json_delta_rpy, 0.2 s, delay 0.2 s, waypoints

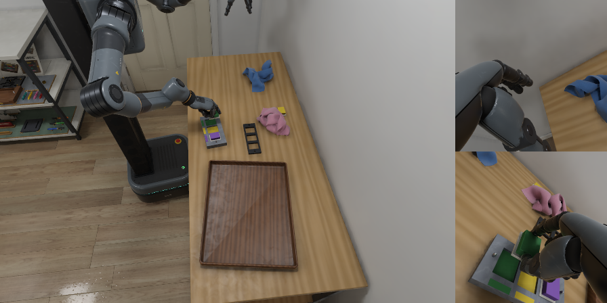R 322 -287 80, 6 -2 -100, 99 -11 6, 7, tips 25 52 118, 29 106 123, 6 44 75, -13 40 66. L 589 146 312, 0 0 -100, -100 0 0, 96, tips 17 13 122, 29 -106 123, 6 -107 125, -18 -107 121. Base. Camera 209 -1118 953, 14 57 -81, 97 -25 -1

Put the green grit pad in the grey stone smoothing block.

{"right": {"position": {"x": -10.8, "y": 3.2, "z": -10.7}, "rotation": {"roll": 0.0, "pitch": 0.1, "yaw": 0.0}, "grip": 0.00, "thumb": {"thumb_x": 2.1, "thumb_y": 15.5, "thumb_z": -9.0}, "index": {"index_x": -2.0, "index_y": -17.1, "index_z": 4.0}, "middle": {"middle_x": 0.0, "middle_y": 0.1, "middle_z": -1.2}, "ring": {"ring_x": -0.2, "ring_y": 0.1, "ring_z": -0.6}}, "left": {"position": {"x": 0.1, "y": -0.1, "z": 0.0}}}
